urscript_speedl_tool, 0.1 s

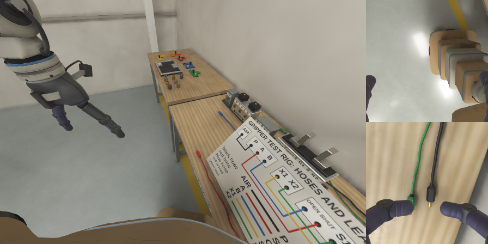R 719 509 13, -9 100 -1, 88 8 46, 29, tips 0 -23 130, 0 23 131. L -234 244 202, 0 100 0, 99 0 -15, 126, tips 0 75 146, 0 -74 147. Base. Camera 1447, 0 73 68, 100 0 0

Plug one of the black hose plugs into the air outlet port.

speedl(in_tool([-0.076, 0.031, 0.104, -0.18, -0.07, 0.36]), a=5) # right
rq_move(195) # right
set_thumb([0.000, 0.000, 0.000]) # right
set_index([0.000, 0.000, 0.000]) # right
speedl(in_tool([-0.006, 0.000, -0.001, 0.00, 0.00, 0.00]), a=5) # left
rq_move(0) # left
set_thumb([0.000, 0.000, 0.000]) # left
set_index([0.000, 0.000, 0.000]) # left
set_base([0.000, 0.000, 0.00])
